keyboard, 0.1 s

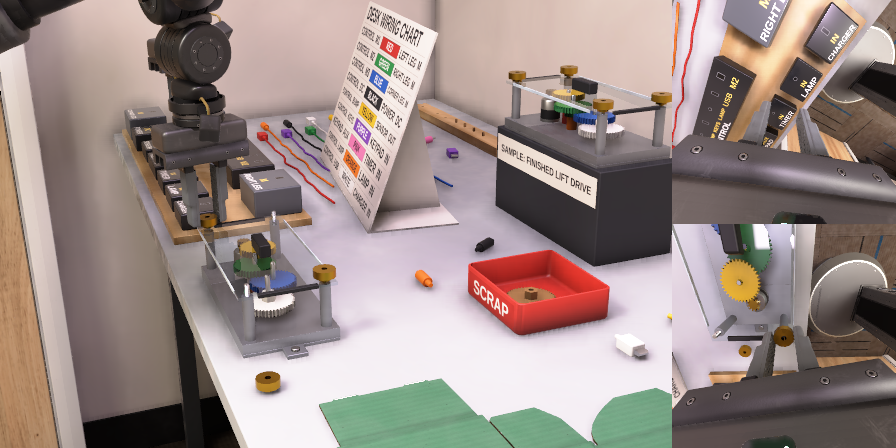R -179 380 1082, 0 100 0, -86 0 -51, 25. L -240 319 1391, 0 100 0, -81 0 -59, 35. Base. Camera 1272, -1 35 94, 100 3 0

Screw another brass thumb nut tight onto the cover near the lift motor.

R> e11 x4
